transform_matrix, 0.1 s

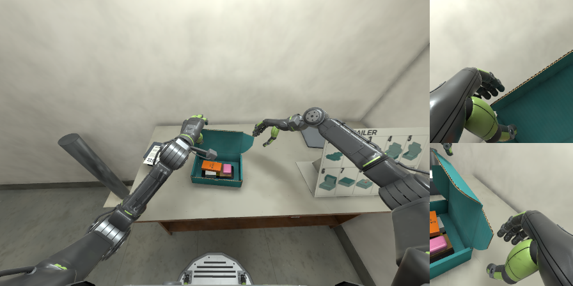R 573 -206 988, -10 39 -91, 83 54 13, 49, tips 15 15 125, 21 79 125, 4 79 125, -13 79 121, -28 81 110. L 558 47 1045, 61 -18 -77, -76 15 -64, 61, tips 15 -9 124, 21 -85 126, 4 -85 126, -12 -85 121, -27 -87 110. Base. Head 0 46. Camera 104 -2 1449, 69 0 -72, 0 -100 0
right matrix: -0.544 0.832 -0.104 0.573 0.747 0.538 0.390 -0.206 0.381 0.134 -0.915 0.988; gripper: 0.049; thumb: 0.015 0.015 0.125; index: 0.021 0.079 0.125; middle: 0.004 0.079 0.125; ring: -0.013 0.079 0.121; little: -0.028 0.081 0.110
left matrix: -0.233 -0.756 0.612 0.558 -0.972 0.155 -0.179 0.047 0.041 -0.636 -0.771 1.045; gripper: 0.061; thumb: 0.015 -0.009 0.124; index: 0.021 -0.085 0.126; middle: 0.004 -0.085 0.126; ring: -0.012 -0.085 0.121; little: -0.027 -0.087 0.110
base: 0.000 0.000 0.000
head: 0.001 0.800

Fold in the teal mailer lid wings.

right matrix: -0.537 0.828 -0.160 0.601 0.751 0.556 0.357 -0.179 0.384 0.071 -0.920 0.978
left matrix: -0.191 -0.758 0.624 0.560 -0.981 0.133 -0.138 0.021 0.021 -0.639 -0.769 1.046; gripper: 0.062; thumb: 0.014 -0.008 0.124
head: 0.003 0.800
